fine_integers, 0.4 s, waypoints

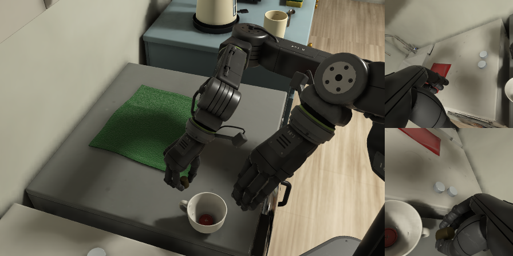R 529 -244 954, 0 0 -100, 99 16 0, 13, tips 13 25 104, 20 50 105, 5 51 105, -8 33 49, -18 33 44. L 470 -66 1119, 0 0 -100, -100 0 0, 81, tips 13 10 103, 18 -89 104, 3 -90 105, -11 -90 102, -24 -88 86. Camera 733 207 1586, -32 -65 -69, -89 45 0
52943,-24419,95382,20363,23877,-2,1300,1308,2516,10420,2034,5044,10541,517,5109,10527,-800,3332,4927,-1756,3309,4427,46981,-6552,111875,22224,-22200,-38,8060,1267,1035,10330,1773,-8903,10426,334,-8953,10525,-1053,-9011,10210,-2366,-8788,8574

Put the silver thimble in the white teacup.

50408,-18656,95583,19551,24644,-18,36,1388,3644,10085,1896,4444,10348,494,4532,10261,-810,3346,4866,-1751,3403,4284,46998,-6564,111867,22223,-22199,-39,8060,1267,1035,10330,1773,-8903,10426,334,-8953,10525,-1053,-9011,10210,-2366,-8788,8574
